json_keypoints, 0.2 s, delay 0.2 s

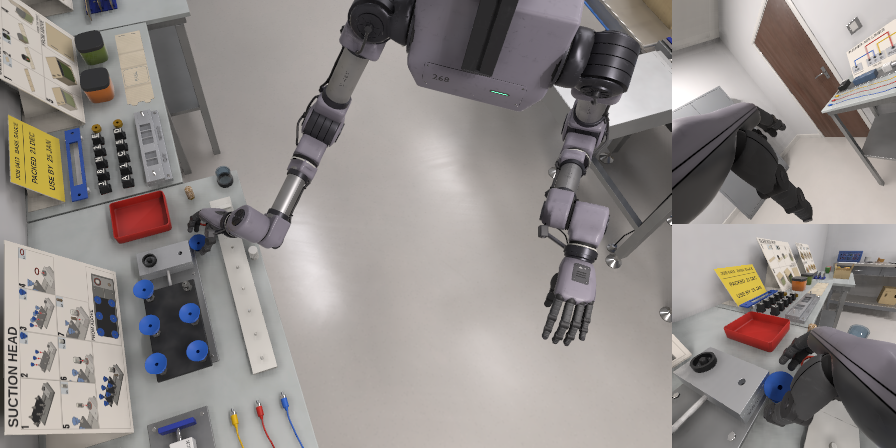R 404 -565 49, 40 -40 -82, -70 -72 0, 60, tips 15 10 124, 24 84 125, 5 84 125, -11 40 67, -27 38 60. L 399 300 221, 50 0 -87, -87 0 -50, 96, tips 15 12 123, 26 -105 124, 5 -106 125, -16 -106 122, -40 -102 103. Base. Camera 929 -8 1306, -48 -16 -87, -33 94 1
{"right": {"points": [355.6, -517.4, 148.2, 431.9, -536.6, 49.3, 376.4, -593.6, 49.5], "thumb": [15.2, 9.5, 124.5], "index": [23.9, 84.1, 125.3], "middle": [5.0, 84.0, 125.2], "ring": [-11.3, 40.0, 66.6], "little": [-27.1, 37.7, 59.7]}, "left": {"points": [338.5, 300.5, 324.4, 348.6, 300.2, 191.5, 448.9, 300.4, 249.7], "thumb": [15.0, 12.0, 123.1], "index": [25.9, -105.4, 124.4], "middle": [5.0, -106.2, 125.3], "ring": [-16.1, -106.4, 121.7], "little": [-39.7, -102.0, 103.2]}, "base": [0.0, 0.0, 0.000]}

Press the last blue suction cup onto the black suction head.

{"right": {"points": [358.0, -520.5, 134.4, 434.5, -539.5, 35.6, 378.9, -596.6, 35.6], "thumb": [15.5, 9.7, 124.5], "index": [23.9, 83.4, 125.3], "middle": [5.0, 83.6, 125.2], "ring": [-11.3, 40.0, 66.7], "little": [-27.1, 37.0, 59.1]}, "base": [0.1, -0.1, 0.000]}
